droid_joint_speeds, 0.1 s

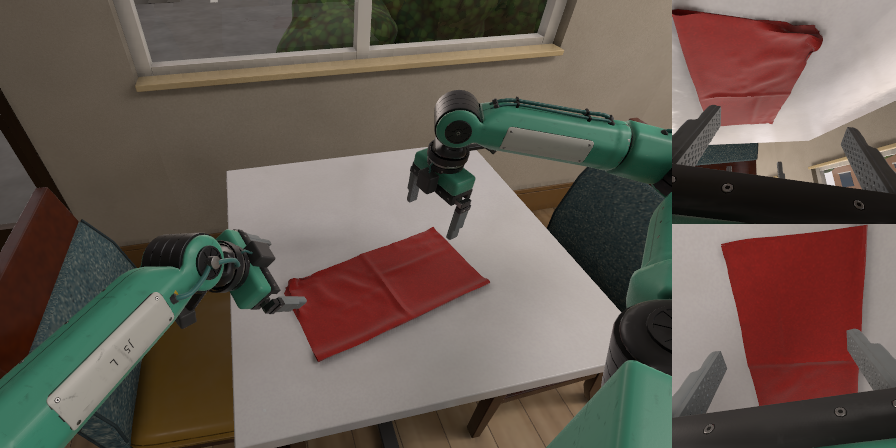R joints 74 96 -67 119 92 -94 140, 409 -530 912, 5 -3 -100, -89 45 -6, 110. L joints 96 4 -97 82 -64 43 -52, 560 -244 918, -7 -69 -72, 88 -38 28, 110. Torso joints 507. Camera 242 79 1428, 40 -62 -67, -84 -54 0

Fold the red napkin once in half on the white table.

done
